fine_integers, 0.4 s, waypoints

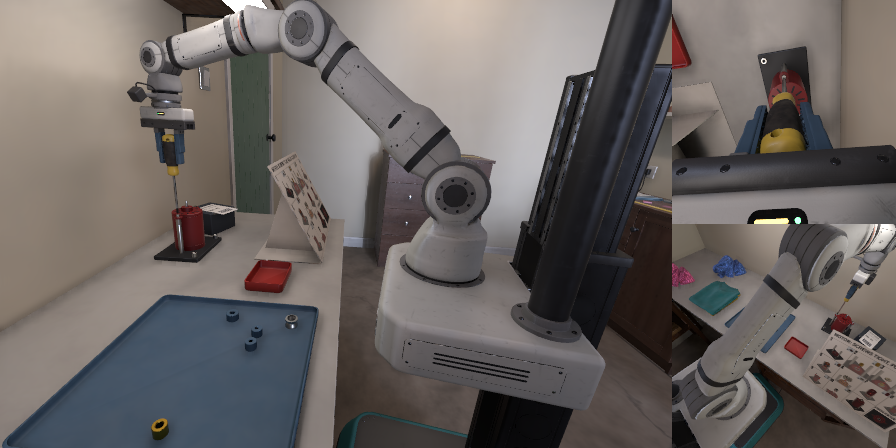R 731 -76 1050, 0 0 -100, 99 11 0, 33. Base. Camera 156 613 1164, 19 -93 -31, -97 -22 6
73142,-7580,104993,20981,23378,45,3331,0,0,0

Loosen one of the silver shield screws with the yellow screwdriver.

73083,-7480,104932,27824,14551,40,2409,0,0,0
